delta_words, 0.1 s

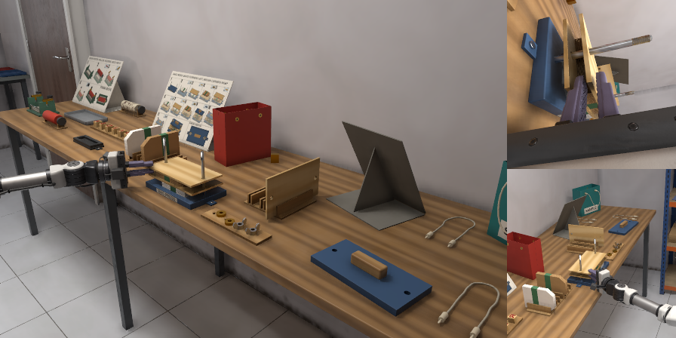R -334 481 1239, 97 0 22, 0 -100 0, 14. Base. Camera 550, 0 37 93, 100 1 0

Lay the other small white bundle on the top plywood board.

R left 23 up 1 near 5 tipaway 0 B500500500
